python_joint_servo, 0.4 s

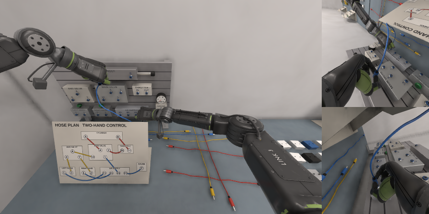R joints 80 14 -97 76 61 -14 -22, 609 117 982, 65 23 -73, -5 96 26, 3, tips 17 34 106, 18 57 108, 7 45 64, -10 42 56, -22 42 51. L joints 130 57 -110 93 115 -57 -78, 565 268 1243, 71 18 -68, 1 97 26, 4, tips 17 -32 106, 19 -56 108, 7 -45 63, -10 -43 56, -22 -42 51. Torso joints 469. Base. Head 0 37. Camera 111 2 1451, 79 0 -61, 0 -100 0
right.servo_j([1.395, 0.246, -1.696, 1.319, 1.073, -0.250, -0.378])
right.gripper.move(0.003)
right.move_thumb(0.017, 0.034, 0.106)
right.move_index(0.018, 0.057, 0.108)
right.move_middle(0.007, 0.045, 0.064)
right.move_ring(-0.010, 0.042, 0.056)
right.move_little(-0.022, 0.042, 0.051)
left.servo_j([2.266, 0.994, -1.920, 1.617, 2.002, -1.002, -1.353])
left.gripper.move(0.004)
left.move_thumb(0.017, -0.032, 0.106)
left.move_index(0.019, -0.056, 0.108)
left.move_middle(0.007, -0.045, 0.063)
left.move_ring(-0.010, -0.043, 0.056)
left.move_little(-0.022, -0.042, 0.051)
torso.move(0.469)
base.move(0.000, 0.000, 0.000)
head.move(0.000, 0.649)

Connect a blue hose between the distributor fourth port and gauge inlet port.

right.servo_j([1.400, 0.243, -1.706, 1.310, 1.090, -0.240, -0.388])
right.gripper.move(0.000)
right.move_thumb(0.017, 0.037, 0.104)
right.move_index(0.019, 0.053, 0.106)
right.move_ring(-0.010, 0.043, 0.056)
right.move_little(-0.021, 0.042, 0.051)
left.gripper.move(0.001)
left.move_thumb(0.017, -0.034, 0.105)
left.move_index(0.020, -0.050, 0.104)
left.move_ring(-0.010, -0.042, 0.057)
left.move_little(-0.022, -0.042, 0.052)
